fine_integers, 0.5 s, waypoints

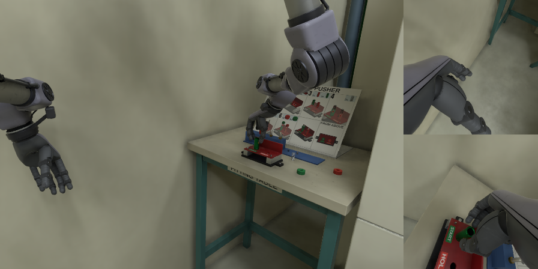R 409 -405 940, -1 -2 -100, 93 37 -2, 32, tips 15 24 125, 23 71 125, 5 70 125, -11 40 66, -27 38 60. L 128 230 934, -52 -32 -79, -84 1 54, 96, tips 15 12 123, 26 -105 124, 5 -106 125, -16 -106 122, -40 -102 103. Base. Camera -488 -38 1253, 94 -15 -30, -16 -99 1
40880,-40525,94040,-17591,-26014,299,3200,1488,2351,12465,2260,7059,12530,500,7042,12506,-1128,3972,6556,-2707,3773,5952,12825,22981,93399,18398,-16919,-2274,9600,1502,1197,12309,2592,-10543,12443,500,-10620,12530,-1612,-10633,12168,-3972,-10202,10318,0,0,0

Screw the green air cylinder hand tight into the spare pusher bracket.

40895,-40565,94191,-1354,-31368,20,3206,1497,2362,12466,2288,7067,12529,500,6991,12425,-1154,3962,6556,-2709,3776,5978,12880,22997,93404,18400,-16926,-2279,9600,1500,1196,12309,2592,-10541,12444,500,-10618,12530,-1612,-10633,12168,-3972,-10202,10319,9,-7,1
